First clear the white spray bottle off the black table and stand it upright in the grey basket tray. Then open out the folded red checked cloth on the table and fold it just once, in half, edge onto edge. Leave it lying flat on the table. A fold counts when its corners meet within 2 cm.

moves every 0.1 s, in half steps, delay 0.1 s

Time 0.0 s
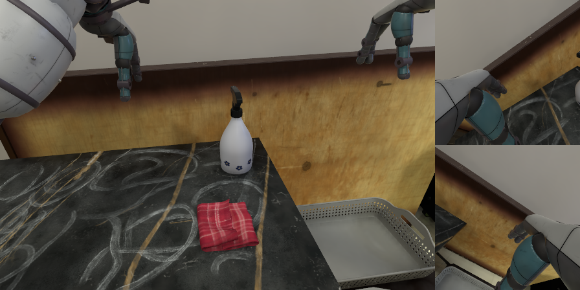C530 R595541411500600500486500599119t521486652i530630654m506630655e684548336 L447546403500600500513500401119t522514652i530370654m506370654e400558297

hold
Li499500500m500502500
Li497500500m500524498
Li494500500m500554482
Li493500499m502567454
Lm503550448
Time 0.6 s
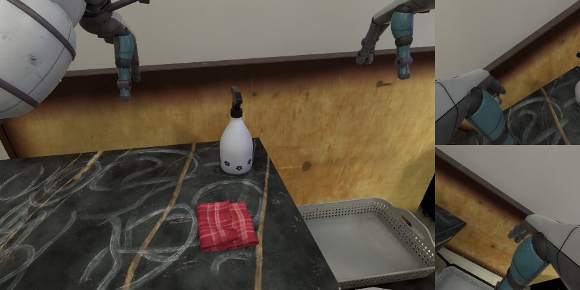C530 R595541411500600500486500599119t521486652i530630654m506630655e684548336 L447546403500600500513500401103t522514652i526371653m505409646e400558297

Lm502523462
Lm501506484
Lm500502492
Li499501500m500500494
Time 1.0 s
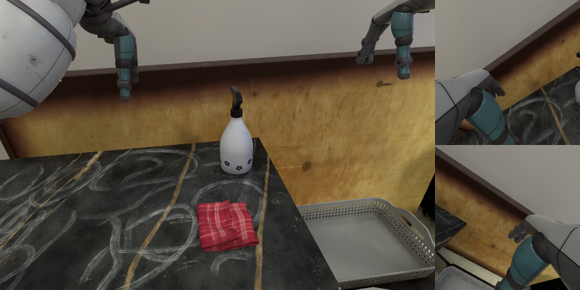C530 R595541411500600500486500599119t521486652i530630654m506630655e684548336 L447546403500600500513500401083t522514652i522374654m508445599e400558297

R492500499498504501500t500503501i500497501m500496500 Lt500497501i499504500
R479500499497508502500t500507501i500493501m500493500 L499500498t500493501i500507500
R459502499497516505500t500510501i500490501m500490500 L496502498500502500500t500490501i500507499
R439504497493526508500t500511501i500489500m500489500e465480533 L493502498t500489501i500507499
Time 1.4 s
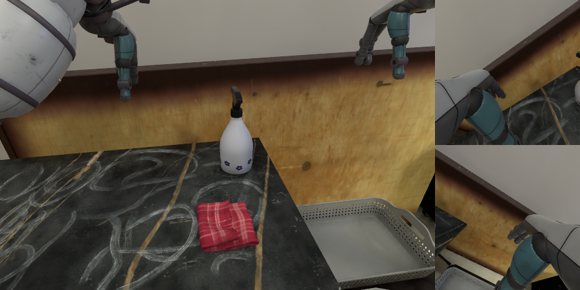C530 R592541411499600499490501599113t521491653i530624655m506625654e682547337 L447546403500600500513500401075t522509653i521382656m508445593e400558297

R425504496492532509500t500510500i500490500m500489500e460458537 L493502498497502500500t500490500i500507499
R421502496492534509500t500511500i500490500m500489500e456444538 L493500498497504500500t500490500i500508500
R418502496492534512500t500510500i500490500m500489500e456440535 L493500498497504500500t500489500i500510500
R418504496492534512500t500510500i500489500m500489500e455440533 L492502496497504500500t500489500i500511500
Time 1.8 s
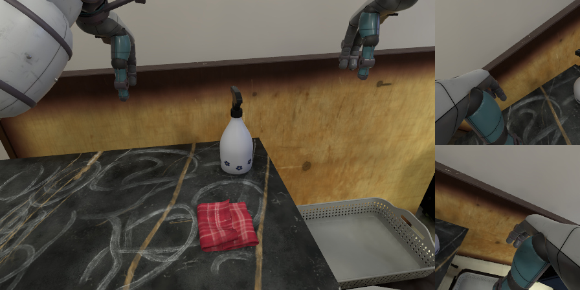C530 R577542410491599495512507599086t521505653i530611655m506612654e674541345 L445547403500600499510499401057t522496653i522392655m508445593e400558297

R418504496492534512500t500511500i500489500m500489500e449438533 L491504495497504500500t500489500i500511500
R417504495490534510500t500510500i500489500m500489500e444438532 L489502496497506500500t499490500i500511500
R419502495490534510500t500509500i500489500m500488500e441436529 L486502496497506500500t500490500i501511500
R419504495492534512500t500509500i500489500m500489500e445434523 L488502494497506500500t500491500i501512500
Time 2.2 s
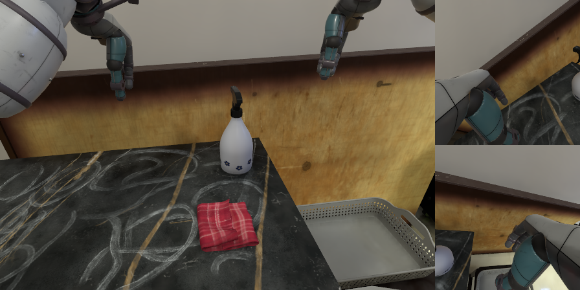C530 R559543409481598491535515592060t521517653i530597655m506598655e664528352 L444547402500600497507497400038t521483653i522405655m508445593e399558296

R425504496496534511500t500509500i500494500m500495500e446438519 L487504493497506500500t500491500i501512500
R434504494503534508500t500503500i500499500m500499500e451444516 L487504493497508500500t500490500i500505500
R445504492511534507500t500508498i500492498m500496499e455448510 L485504494496508501500t500490500i500505500
R454506490517532505500t500500499i500499500m500498500e459450507 L485504494494508499500t500498500i500501500
